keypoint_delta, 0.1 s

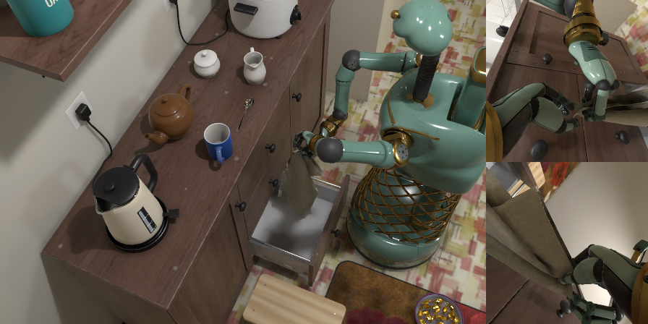R 65 1483 992, -97 14 -21, 21 0 -98, 0, tips 9 37 105, 18 41 105, 4 47 101. L 55 1450 987, -52 85 1, 18 12 -98, 15, tips 12 -26 104, 18 -53 105, 4 -53 105. Camera 2068, -8 84 54, 100 10 0

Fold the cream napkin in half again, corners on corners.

R500500500t505513496i499491496m499497498 L487488497517509509518510501t500500500i500500500m500500500
